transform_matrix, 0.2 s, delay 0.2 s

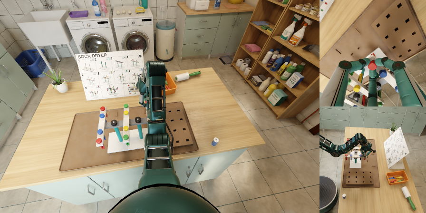R 594 104 1063, 0 4 -100, -84 -54 -2, 16, tips 0 -17 152, 13 7 151, -15 9 152. Base. Head 5 49. Camera 108 6 1594, 66 5 -75, 8 -100 0
matrix: 0.545 -0.838 -0.004 0.594 -0.838 -0.545 0.036 0.104 -0.032 -0.016 -0.999 1.063; gripper: 0.016; thumb: 0.000 -0.017 0.152; index: 0.013 0.007 0.151; middle: -0.015 0.009 0.152
base: 0.000 0.000 0.000
head: 0.080 0.853

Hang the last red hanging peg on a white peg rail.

matrix: 0.545 -0.838 -0.003 0.595 -0.838 -0.545 0.036 0.105 -0.032 -0.018 -0.999 1.075; gripper: 0.020; thumb: 0.000 -0.019 0.152; index: 0.014 0.009 0.151; middle: -0.018 0.010 0.152
